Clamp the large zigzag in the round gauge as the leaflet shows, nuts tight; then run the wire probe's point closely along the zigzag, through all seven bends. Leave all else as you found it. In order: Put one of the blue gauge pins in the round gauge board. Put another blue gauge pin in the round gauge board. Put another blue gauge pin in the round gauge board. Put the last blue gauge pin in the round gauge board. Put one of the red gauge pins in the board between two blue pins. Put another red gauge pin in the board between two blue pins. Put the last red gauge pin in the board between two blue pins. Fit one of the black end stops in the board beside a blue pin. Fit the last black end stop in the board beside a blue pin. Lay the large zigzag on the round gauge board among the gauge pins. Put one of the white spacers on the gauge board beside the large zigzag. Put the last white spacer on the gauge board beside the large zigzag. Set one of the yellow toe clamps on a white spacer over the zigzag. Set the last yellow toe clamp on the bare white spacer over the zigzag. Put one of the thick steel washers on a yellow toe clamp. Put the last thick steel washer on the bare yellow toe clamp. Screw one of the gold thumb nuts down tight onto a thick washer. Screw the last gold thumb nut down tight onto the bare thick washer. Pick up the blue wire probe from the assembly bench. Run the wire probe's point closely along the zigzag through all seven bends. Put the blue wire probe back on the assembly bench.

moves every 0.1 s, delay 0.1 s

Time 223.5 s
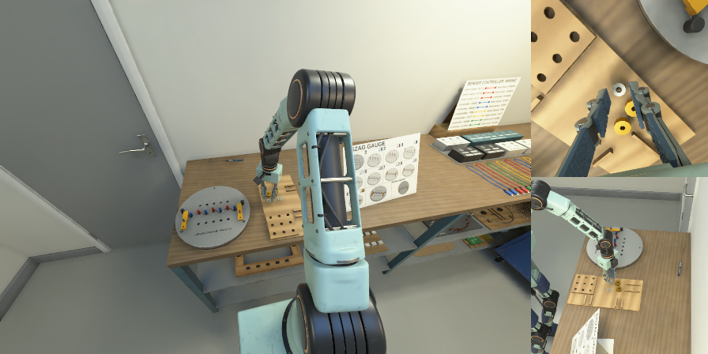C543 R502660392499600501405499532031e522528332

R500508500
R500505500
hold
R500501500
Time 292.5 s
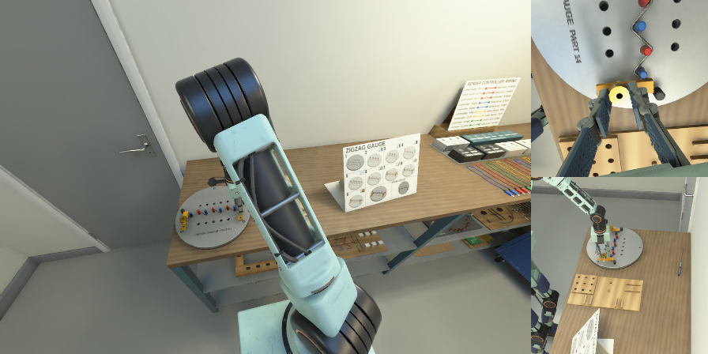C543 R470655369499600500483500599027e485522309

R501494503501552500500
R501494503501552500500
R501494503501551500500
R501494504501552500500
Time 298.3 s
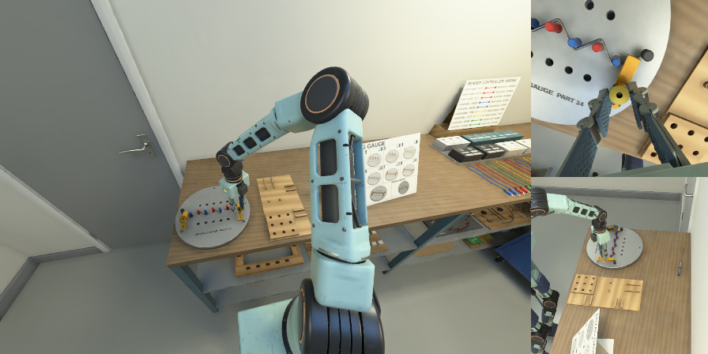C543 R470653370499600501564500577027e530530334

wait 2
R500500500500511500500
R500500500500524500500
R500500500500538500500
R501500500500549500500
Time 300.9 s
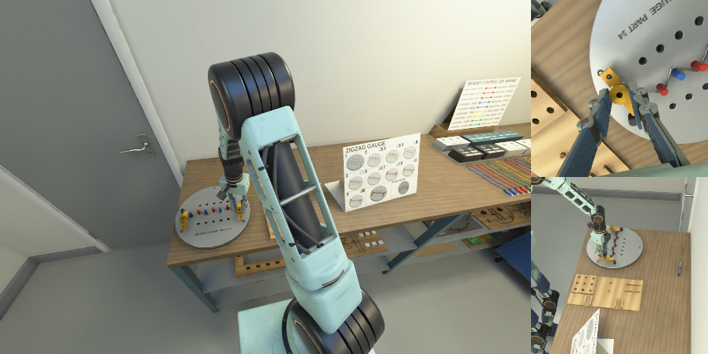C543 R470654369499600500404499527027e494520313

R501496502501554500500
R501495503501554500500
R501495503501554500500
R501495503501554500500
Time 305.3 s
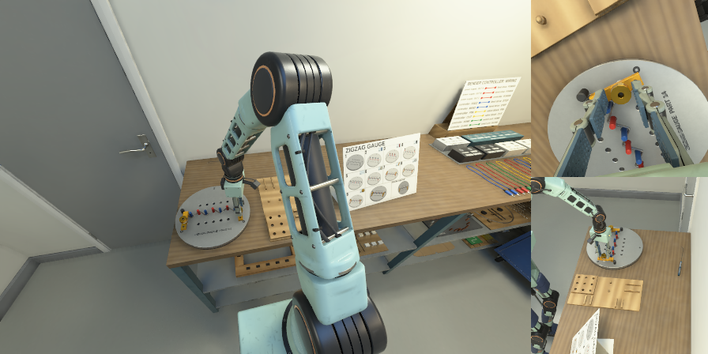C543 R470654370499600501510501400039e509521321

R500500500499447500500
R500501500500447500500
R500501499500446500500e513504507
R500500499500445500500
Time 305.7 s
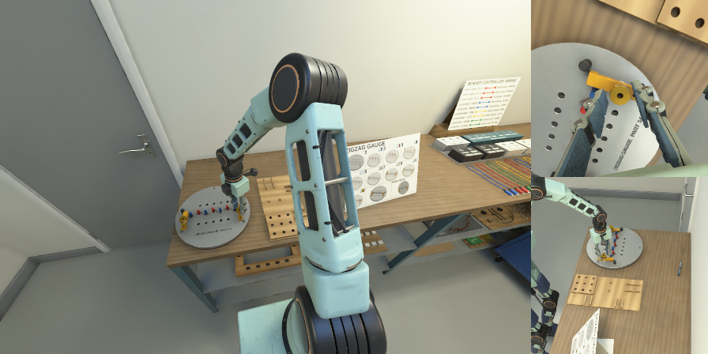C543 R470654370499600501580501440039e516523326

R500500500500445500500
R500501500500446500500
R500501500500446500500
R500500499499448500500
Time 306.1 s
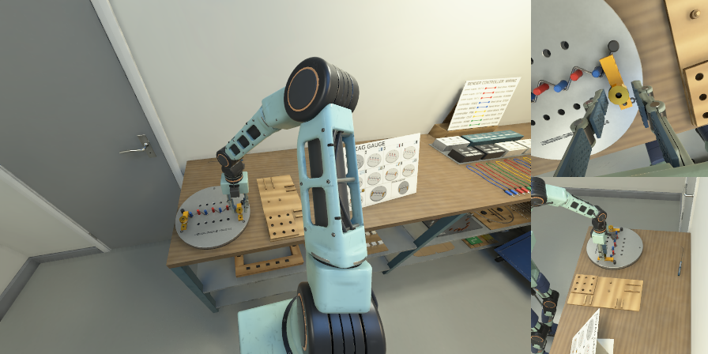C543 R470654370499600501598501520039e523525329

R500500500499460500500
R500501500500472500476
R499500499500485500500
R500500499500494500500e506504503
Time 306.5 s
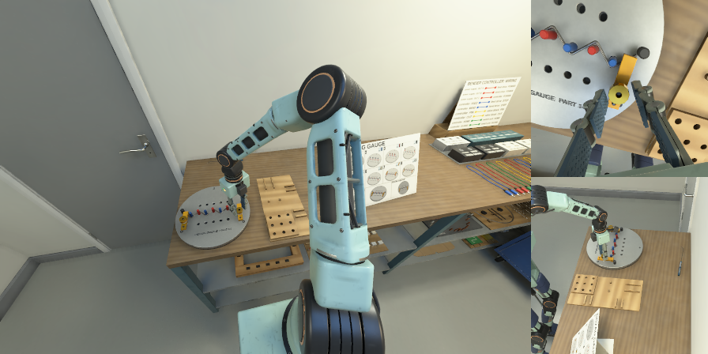C543 R470654370499600501568500574036e529529333

hold
hold
R500500500500511500500
R500500500500524500500
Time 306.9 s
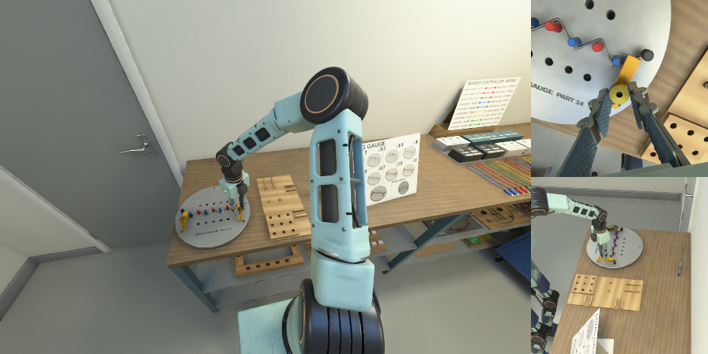C543 R470653370499600501563500577027e530530334

R500500500500538500500
R500500500500549500500
R501500501500554500500
R501499501500555500500
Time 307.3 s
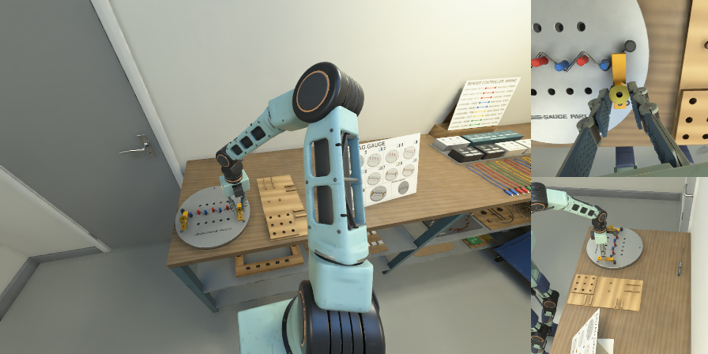C543 R470654370499600501594500533027e525527331

R501499501501554500500
R501499501501555500500
R501499501501554500500
R501499501501555500500
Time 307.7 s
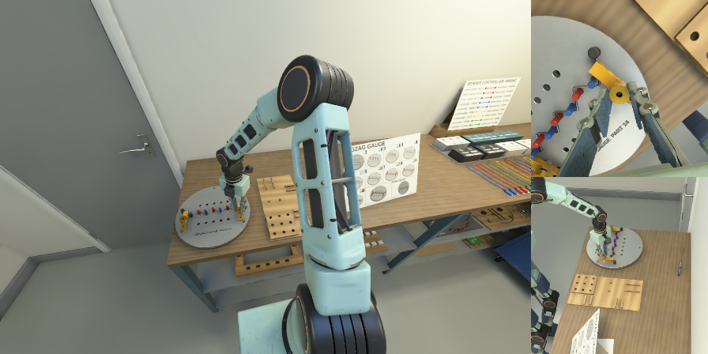C543 R470654369499600500588501453027e518523327

R502498501501554500500
R502498502500555500500
R502498502500554500500
R502498501501555499500
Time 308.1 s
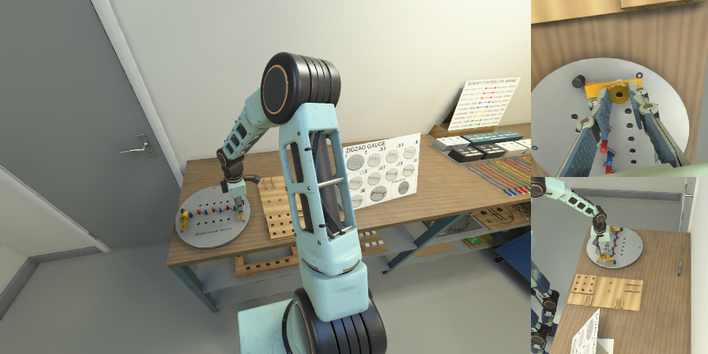C543 R470654369499600500525501403027e511521323

R502498501501555499500
R502497501500555500500
R502497501500554500500
R502497501500554500500
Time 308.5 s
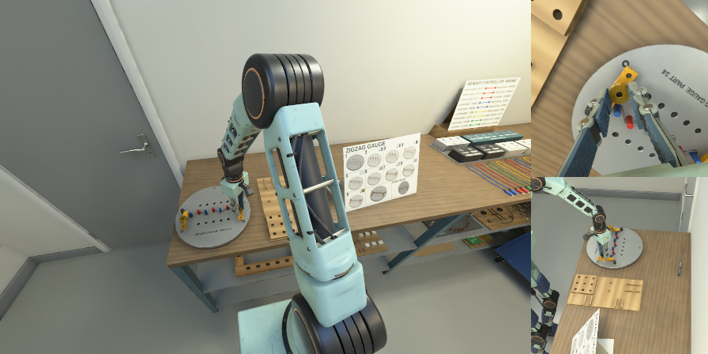C543 R470654369499600500436499423027e503520318

R502497501500555500500
R502497502500555500500
R502496502500554500500
R502496502500555500500
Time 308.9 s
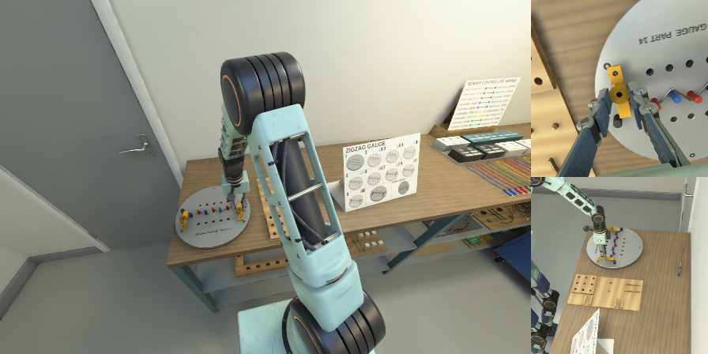C543 R470654369499600500401499485027e498520315

R501496502501555500500
R501496502501555500500
R501496502501554500500
R501495502501554500500
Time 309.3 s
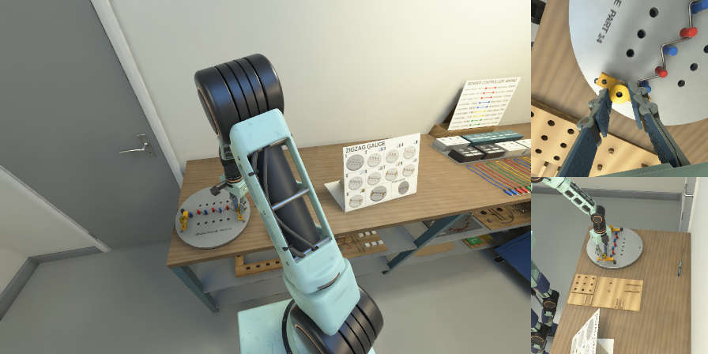C543 R470655369499600500430499571027e489521311

R501495503501554500500
R501495503501555500500
R501495503501554500500
R500494503501554500500
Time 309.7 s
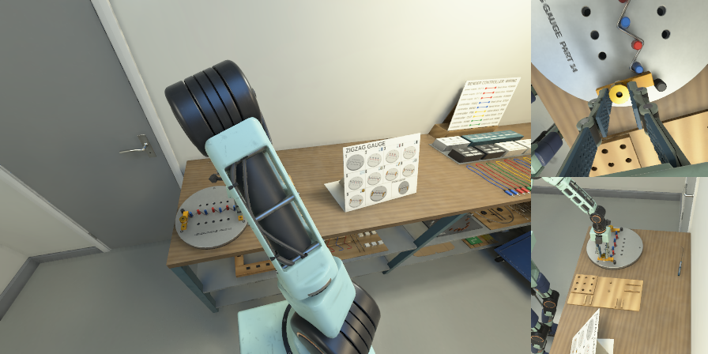C543 R470655369499600500495500600027e484523308

R500494504501555500500
R500494504501555500500
R500494504501554500500
R500494504502553500500
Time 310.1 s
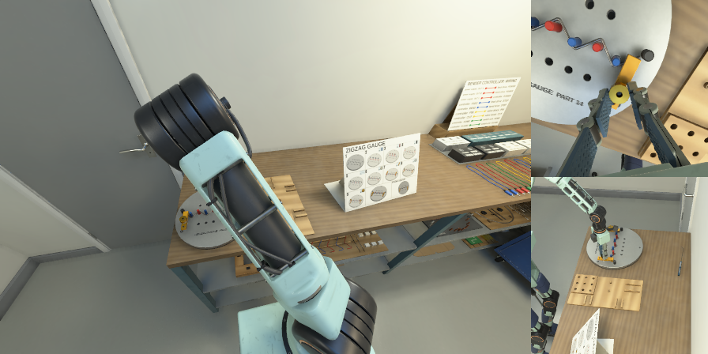C543 R470655369499600500570501571027e476526304

R500493504502541500500
R501493505502528500512
R501493505502515500500e492503494
R501495502501506500500e493503494
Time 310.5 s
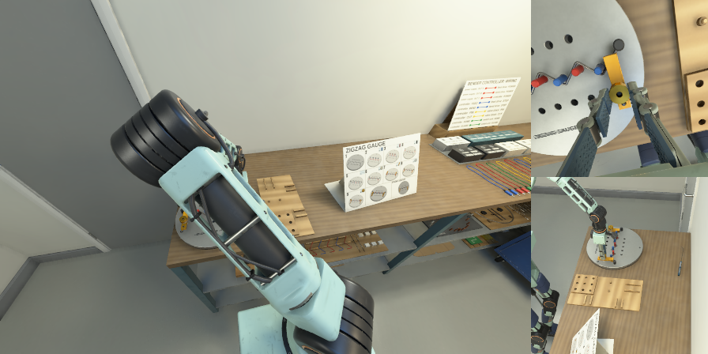C543 R470655369499600500599501515028e470529301

R499501499500502500500e495504497
hold
hold
hold
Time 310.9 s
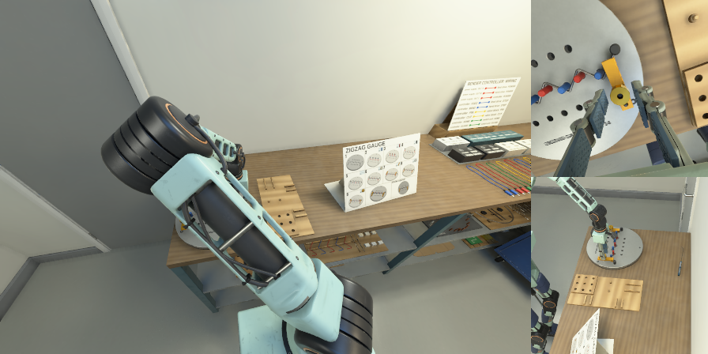C543 R470654370499600501600501509039e468530299

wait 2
R501500500500489500500
R501500500500476500500
R501500500500464499500
R500500499500454499500
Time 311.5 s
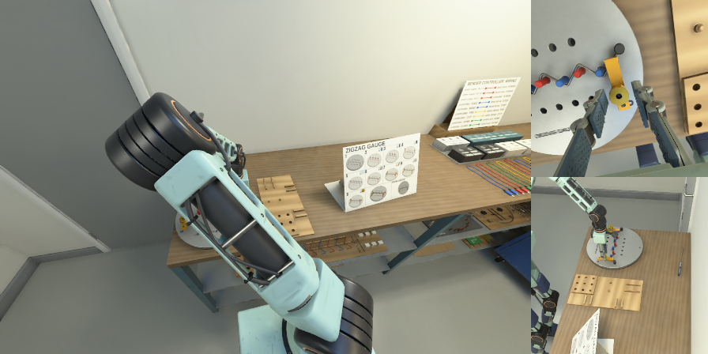C543 R470654370499600501596501527039e470529300

R499500500500449499500
R500500500500448499500
R500500500500449500500
R501500499499450499500
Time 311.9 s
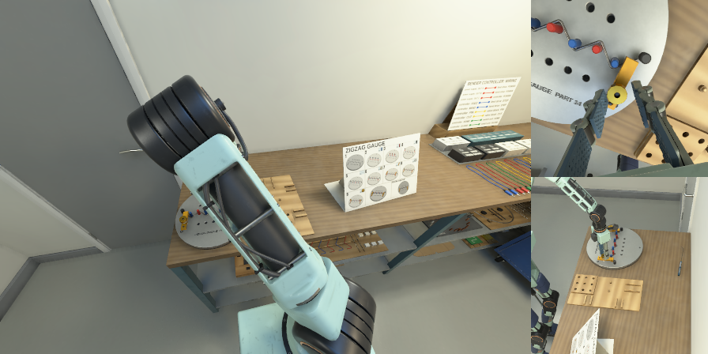C543 R470654370499600501552499585039e477525304

R501500500500450499500
R499501500500449500500
R500500500499448500500
R500500500499449499500
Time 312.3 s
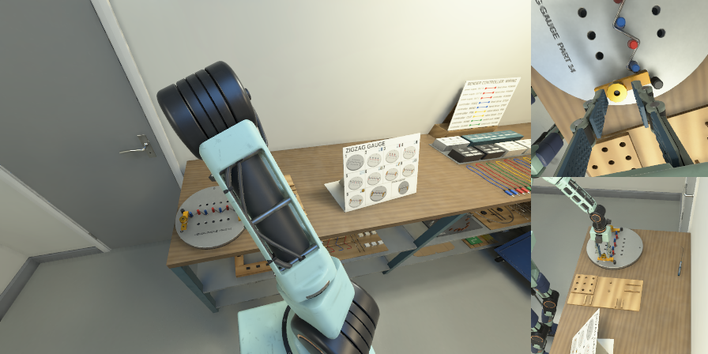C543 R470654370499600501477499597039e484522308

R500500499500450499500
R500500499500450500500
R501500500500449500500
R500501500500449500500
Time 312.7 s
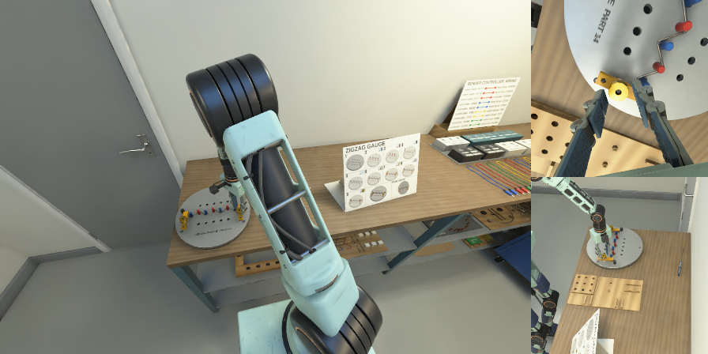C543 R470653370499600501415499553039e491520311

R500501499499449500500
R500500500499449499500
R500500500500448499500
R500500499500449500500
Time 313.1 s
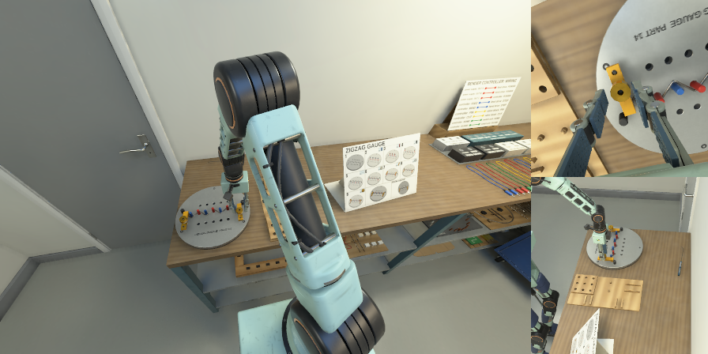C543 R470654370499600501403500478039e497520315

R500500499500449500500
R500500500500449500500
R500501500499450500500
R500501500499449500500
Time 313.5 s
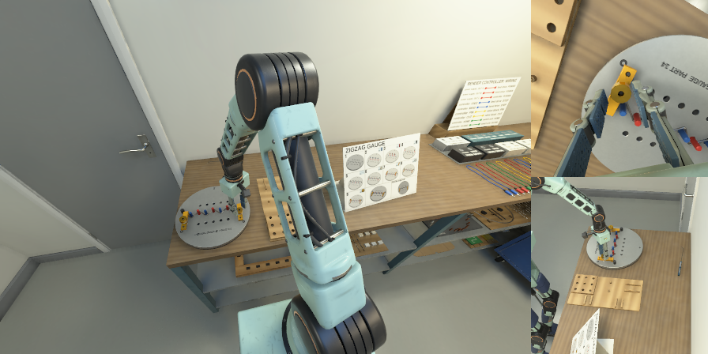C543 R470653370499600501447501415039e504520318

R500500500500449500500
R500500500500449500500e511502506
R500501499500449500500
R500501500500450500500
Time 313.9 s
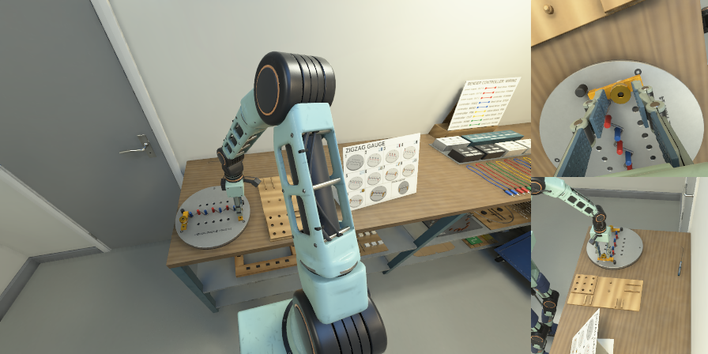C543 R470653370499600501522501402039e510521322

R500500500500461500500
R500500500500473500476
R500500499500485500500
R500500500500494500500
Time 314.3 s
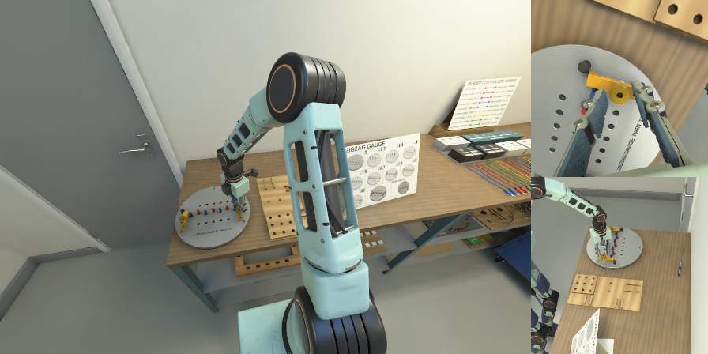C543 R470653370499600501574501432036e515522325

hold
hold
R500500500500512500500
R500500500500524500500
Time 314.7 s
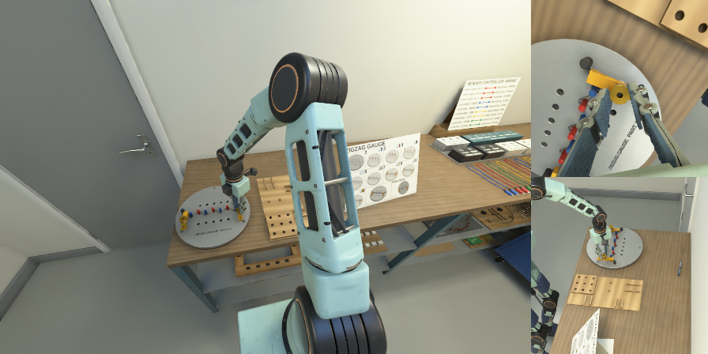C543 R470654370499600501577501437027e515522325

R500500500500537500500
R500500500500548500500
R500499501500553500500
R500499501500553500500
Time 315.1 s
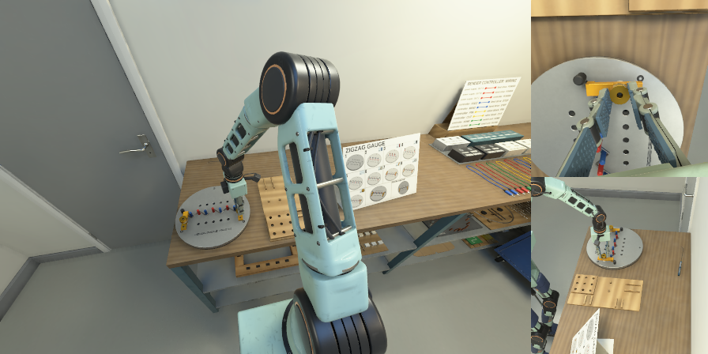C543 R470654370499600501524501403027e509521322

R500499501500553500500
R500499502500553500500
R500499502500553500500
R500499502501554500500
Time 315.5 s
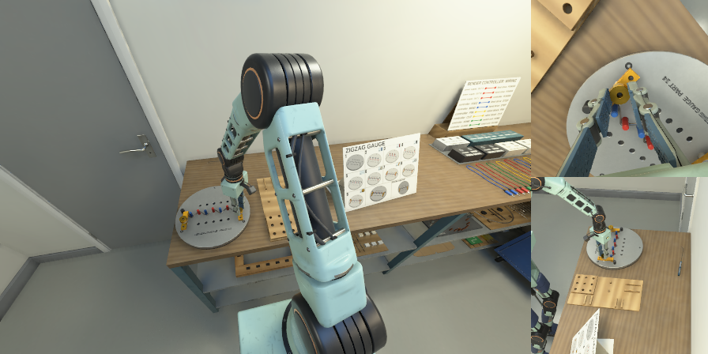C543 R470654369499600500455500411027e504520319

R500498503501553500500
R501498503501554500500
R501498503501553500500
R501498504501552500500
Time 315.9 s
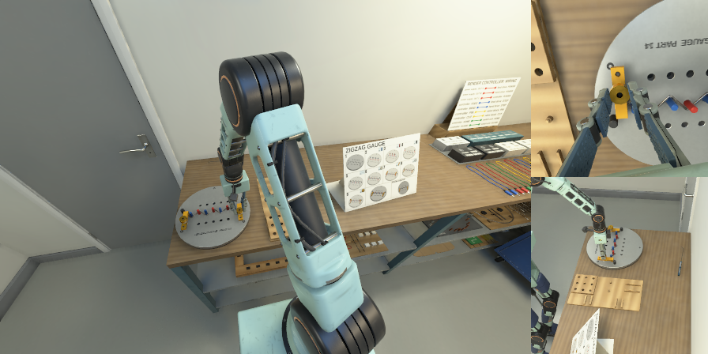C543 R470654369499600500404499473027e497520315

R501498504501553500500
R502497504501553500500
R502497504501553500500
R502497504502553500500
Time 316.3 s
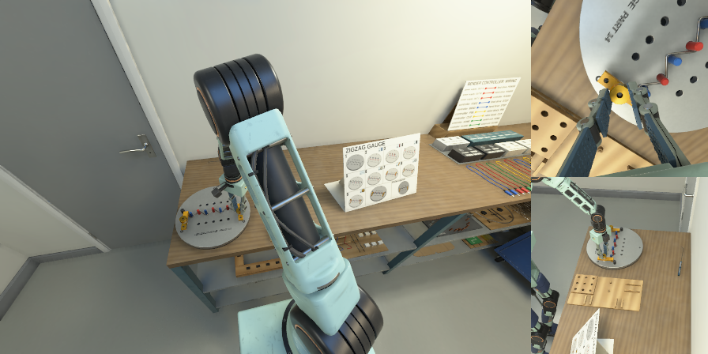C543 R470654369499600500414500551027e491521312

R502497504502554500500
R502496504501552500500
R502496504501541500500
R503496503502529500500
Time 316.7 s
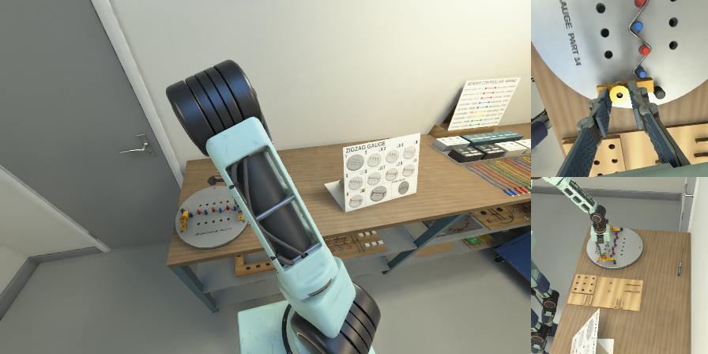C543 R470654369499600500477500597027e484523308

R503496503501525500500
R502496503501524499500
R502496503501524499500
R502496503501523500500
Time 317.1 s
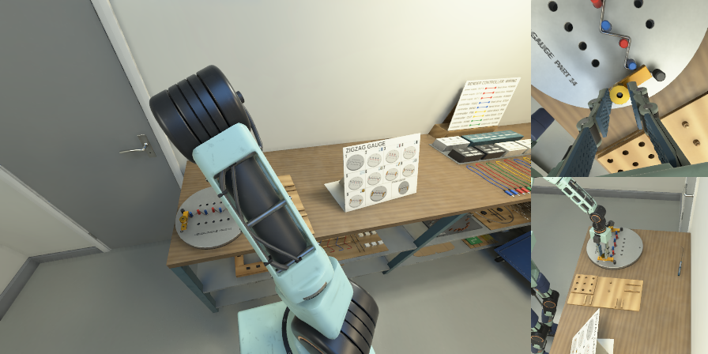C543 R470654369499600500517500598027e480524306

R502496503501518500500
R501500500500498500500
hold
hold
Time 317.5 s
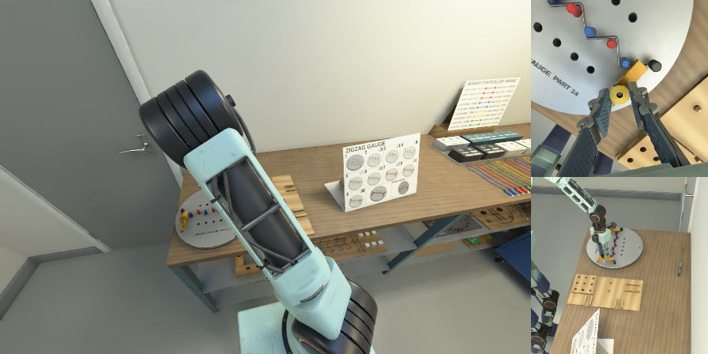C543 R470655369499600500535500594027e479524305

hold
hold
R500500500500506500500
R500500500500513500500
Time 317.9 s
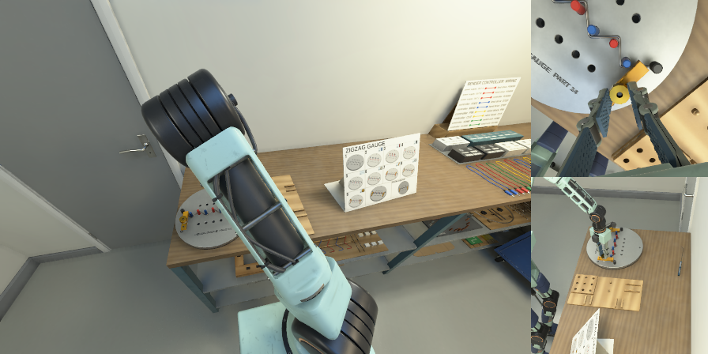C543 R470655369499600500534500594027e479524305

R500500500500511500500
R500500500500506500500
hold
hold
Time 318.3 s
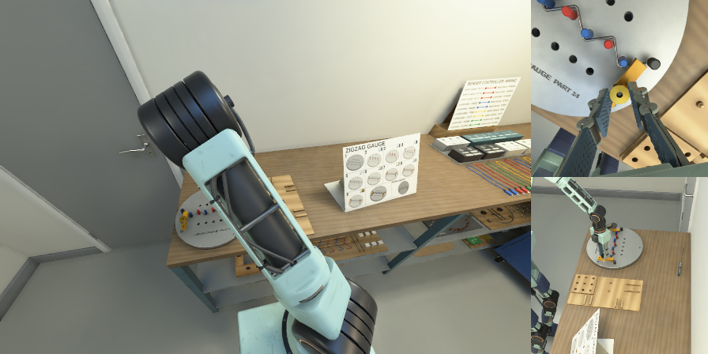C543 R470655369499600500543500590027e478525305

R500500500500502500510
hold
hold
hold
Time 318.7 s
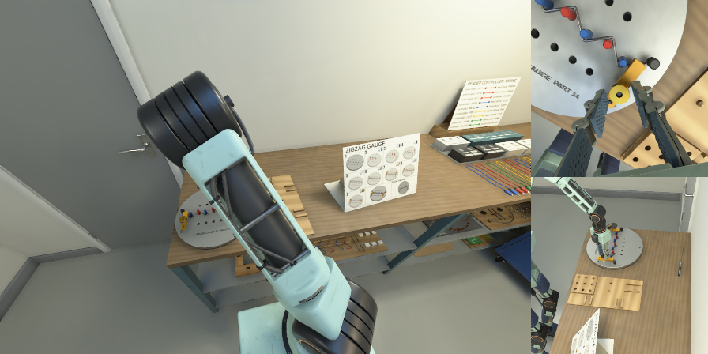C543 R470655369499600500544500590037e478525305

R500495500
R500487500
R500483500
R500485500500498500500
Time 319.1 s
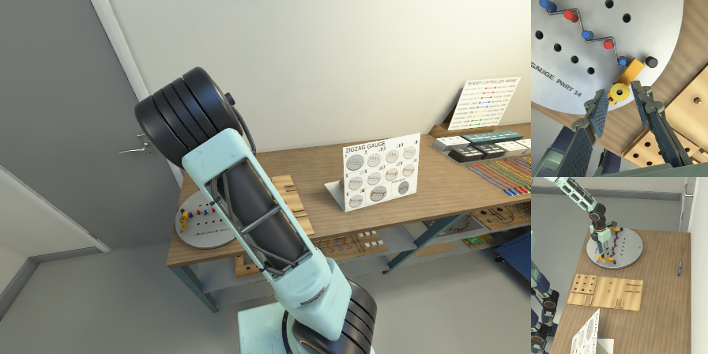C543 R470651369499600500545500589037e479523303

R500489500500493500500
R500490500500486500500
R500489500500479499500
R500486500500473499500
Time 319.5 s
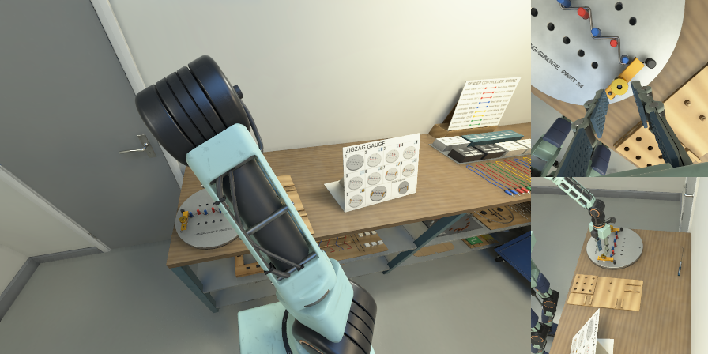C543 R470646369499600501530500595037e481520301

R500484500499470500500
R500482500499468500500
R501482500500468500500
R500483500500469500500
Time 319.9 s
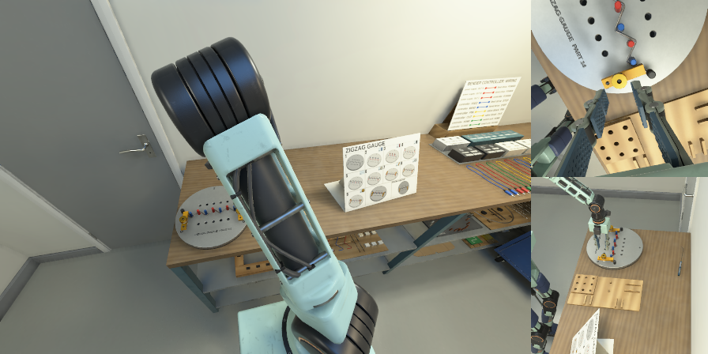C543 R470638369499600500484500599037e487516300

R500484500499470500500
R499485500499471500500
R500487500500477500500
R500491500500485500500
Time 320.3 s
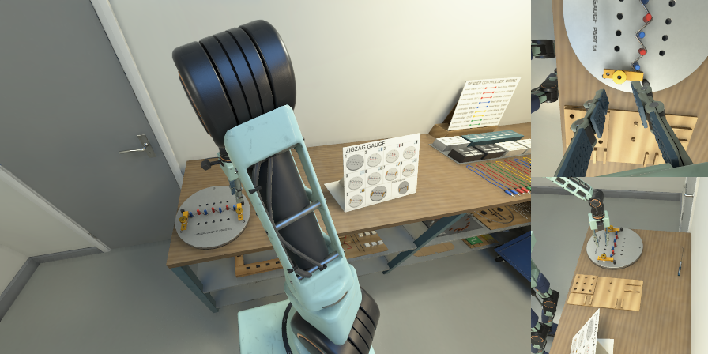C543 R470631369499600500443500582037e493513300

R500495500500491500500
hold
hold
hold
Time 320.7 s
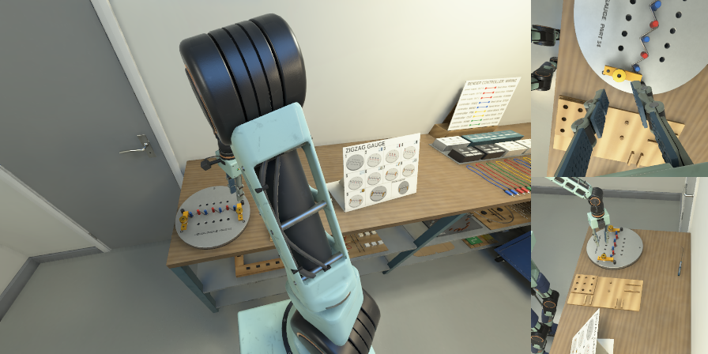C543 R470629369499600500434499575037e495512299

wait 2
B500502500
B500504500
B500507500
B500510500
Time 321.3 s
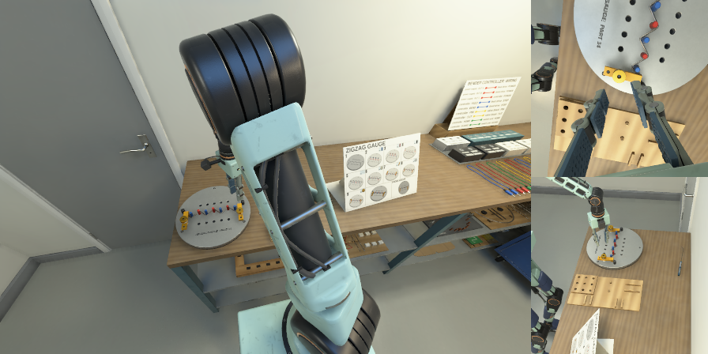C543 R470629369499600500434499575037e495512299

B500514499
B500517499
B500519500
B500521500
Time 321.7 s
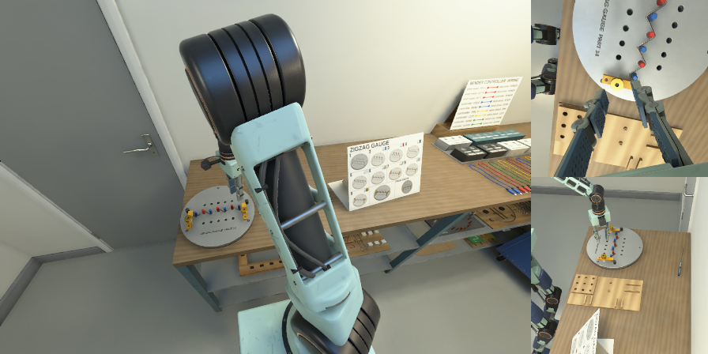C543 R470629369499600500434499575037e495512299

B499524499
B499527499
B500529499
B500530499
